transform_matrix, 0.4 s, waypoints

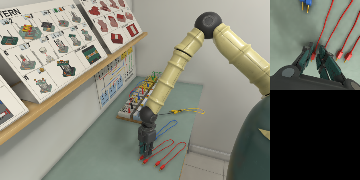R 560 158 851, 0 12 -99, -100 -1 0, 20. Base. Camera 14 616 1647, 69 -52 -51, -63 -77 -6
matrix: 0.011 -1.000 -0.002 0.560 -0.993 -0.012 0.119 0.158 -0.119 0.000 -0.993 0.851; gripper: 0.020
base: 0.000 0.000 0.000

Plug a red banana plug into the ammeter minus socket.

matrix: 0.010 -1.000 -0.002 0.561 -0.993 -0.010 0.119 0.158 -0.119 0.000 -0.993 0.838
